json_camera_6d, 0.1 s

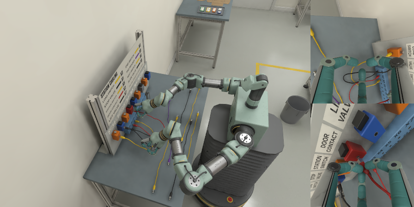R -128 54 1465, -74 34 58, 65 58 49, 9, tips 0 -7 130, 15 6 133, -13 6 133. L -52 260 1242, -62 54 57, -79 -39 -48, 22, tips 0 19 132, 16 -9 132, -16 -10 133. Base. Camera 1299, -3 -66 -75
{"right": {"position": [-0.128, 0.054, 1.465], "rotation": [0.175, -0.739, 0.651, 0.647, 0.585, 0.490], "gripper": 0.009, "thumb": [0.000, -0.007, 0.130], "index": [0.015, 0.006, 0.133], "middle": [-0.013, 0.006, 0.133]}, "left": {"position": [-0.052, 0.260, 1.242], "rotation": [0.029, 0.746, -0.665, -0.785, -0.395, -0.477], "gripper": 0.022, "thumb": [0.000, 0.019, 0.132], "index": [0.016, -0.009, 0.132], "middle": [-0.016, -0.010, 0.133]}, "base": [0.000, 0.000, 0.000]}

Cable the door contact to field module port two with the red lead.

{"right": {"position": [-0.133, 0.053, 1.466], "rotation": [0.175, -0.739, 0.651, 0.647, 0.585, 0.490], "gripper": 0.000, "thumb": [0.000, -0.004, 0.128], "index": [0.004, 0.002, 0.126], "middle": [-0.003, 0.002, 0.126]}, "left": {"position": [-0.052, 0.260, 1.242], "rotation": [0.029, 0.746, -0.665, -0.785, -0.395, -0.477], "gripper": 0.022, "thumb": [0.000, 0.019, 0.132], "index": [0.017, -0.009, 0.133], "middle": [-0.017, -0.009, 0.133]}, "base": [0.000, 0.000, 0.000]}
